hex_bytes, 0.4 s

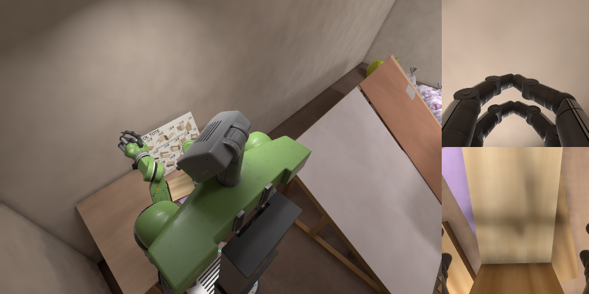R -137 1058 733, -2 100 2, -51 -2 86, 126, tips 19 -87 138, 18 87 139, -18 86 139, -18 -87 139. L -402 664 662, -65 -1 76, -67 -46 -58, 0, tips 19 2 145, 18 -6 147, -18 -5 145, -18 3 145. Base. Camera 1158, 3 74 68, 100 -3 0

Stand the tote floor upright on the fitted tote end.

7F17F1A45800800800000800800800800800800800800800800800800800800800800800800FFF800800800800800800800800800800800800800800800
